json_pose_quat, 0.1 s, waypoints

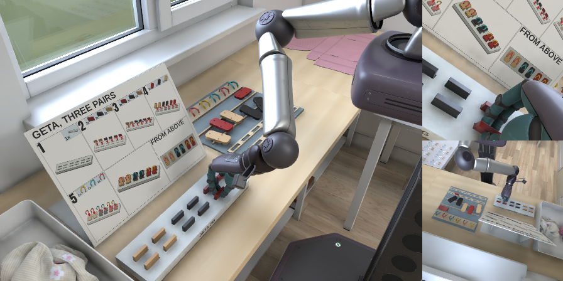R 373 283 42, 12 1 -99, 99 -11 12, 3, tips 14 37 125, 23 55 125, 6 56 125, -10 43 56, -22 42 51. Base. Camera 58 839 703, 41 -67 -61, -85 -52 0
{"arm": {"position": [0.373, 0.283, 0.042], "rotation": [0.037, 0.742, 0.668, 0.050], "gripper": 0.003, "thumb": [0.014, 0.037, 0.125], "index": [0.023, 0.055, 0.125], "middle": [0.006, 0.056, 0.125], "ring": [-0.010, 0.043, 0.056], "little": [-0.022, 0.042, 0.051]}, "base": [0.000, 0.000, 0.000]}

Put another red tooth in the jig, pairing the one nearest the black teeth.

{"arm": {"position": [0.373, 0.284, 0.041], "rotation": [0.037, 0.742, 0.668, 0.052], "gripper": 0.000, "thumb": [0.015, 0.043, 0.123], "index": [0.023, 0.052, 0.124], "middle": [0.006, 0.054, 0.124], "little": [-0.022, 0.042, 0.050]}}
